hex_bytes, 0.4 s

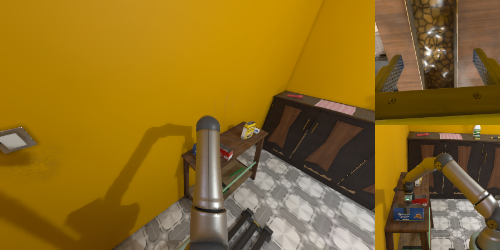R 129 720 709, 0 100 0, 80 0 60, 95. Base. Camera 1536, 0 55 84, 100 0 0

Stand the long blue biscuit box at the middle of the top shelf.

7FD80493A8077FD7FF724800800800
